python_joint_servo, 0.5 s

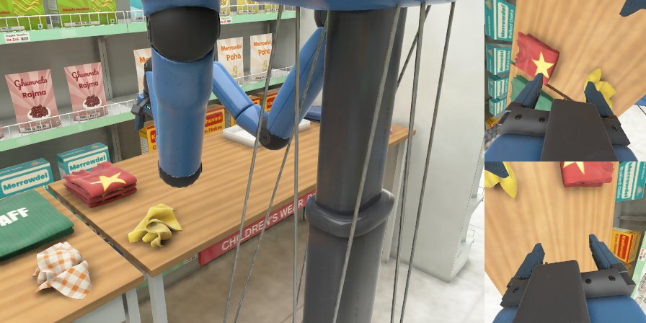R joints -8 22 109 5 -109 -85, 591 -125 1051, 36 13 -92, 93 6 37, 90. L joints -26 23 106 -9 -108 -55, 566 15 1051, 39 -2 -92, -90 -23 -37, 84. Torso joints 737. Base. Camera -467 606 1454, 67 -63 -40, -69 -72 -1
right.servo_j([-0.141, 0.385, 1.895, 0.085, -1.896, -1.476])
right.gripper.move(0.090)
left.servo_j([-0.458, 0.407, 1.857, -0.165, -1.893, -0.963])
left.gripper.move(0.084)
torso.move(0.737)
base.move(0.000, 0.000, 0.000)

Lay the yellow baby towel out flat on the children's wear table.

right.servo_j([-0.280, 0.326, 1.869, -0.007, -1.881, -1.245])
right.gripper.move(0.077)
left.servo_j([-0.374, 0.286, 1.928, -0.124, -1.913, -0.900])
left.gripper.move(0.077)
